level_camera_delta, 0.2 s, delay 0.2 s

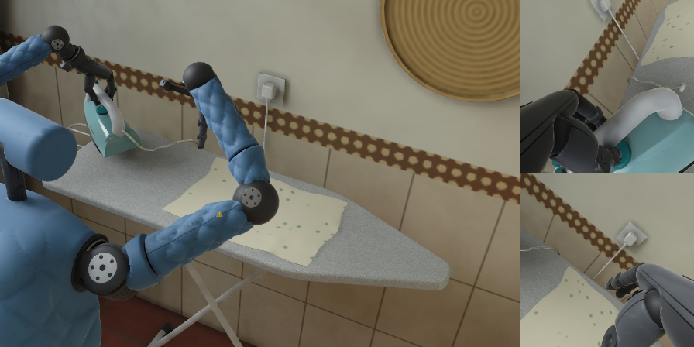R -58 800 1336, 0 100 0, 42 0 91, 96, tips 17 -13 122, 29 106 124, 6 107 125, -18 107 121. L -396 888 1627, 0 100 0, -90 0 -44, 5, tips 20 -36 122, 25 -61 124, 6 -56 123, -14 -60 119. Camera 1930, 4 56 83, 100 -7 0

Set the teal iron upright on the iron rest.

R500500500 L451496503499537500495t501471486i498523490m500506497r500501500
